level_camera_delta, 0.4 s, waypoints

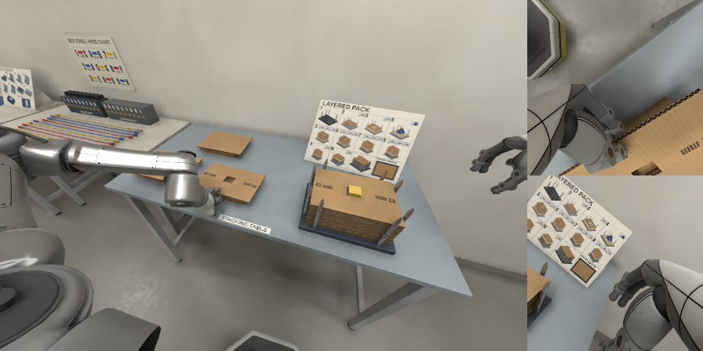R 550 288 319, 1 100 8, 33 -8 94, 56, tips 13 15 134, 26 87 135, 7 87 135, -11 43 71. L -174 498 459, 29 35 89, 11 -94 33, 2, tips 16 -38 134, 26 -56 135, 7 -57 134, -11 -46 62. Base. Head 14 41. Camera 552, 0 66 75, 100 0 0

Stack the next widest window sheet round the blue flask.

R500500500500500500501t500500500i500500500m500499500r500500500 L506427510517500494498t502477492i497512495m499506497r500499499 B500500500 E499500
